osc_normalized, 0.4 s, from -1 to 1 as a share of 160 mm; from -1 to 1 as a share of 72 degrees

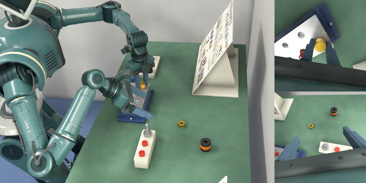R 467 -265 1035, 76 9 -64, 11 -99 0, 110. L 460 11 935, 0 1 -100, 86 51 0, 28. Base. Camera 460 -1264 1799, -1 82 -58, 100 -4 -8

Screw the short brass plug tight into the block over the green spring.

[0.000, 0.000, 0.000, 0.000, 0.000, 0.000, -1.00, 0.000, 0.000, 0.000, 0.000, 0.000, 0.040, 0.22, 0.000, 0.000, 0.000]
